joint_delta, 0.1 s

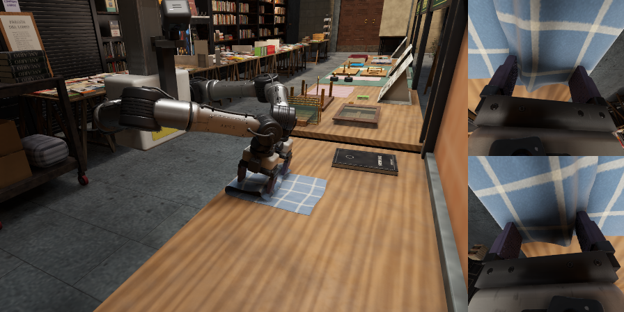R joints 109 26 -118 83 117 -81 -45, 572 -154 39, -17 -1 -99, 98 6 -17, 86. L joints 98 6 -100 69 109 -88 -25, 564 -27 39, -17 -1 -99, -98 -6 17, 82. Torso joints 155. Camera 949 -854 472, -50 77 -40, 85 53 -3

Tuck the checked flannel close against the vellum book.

R492493502481512481489497 L492493504476514482485500
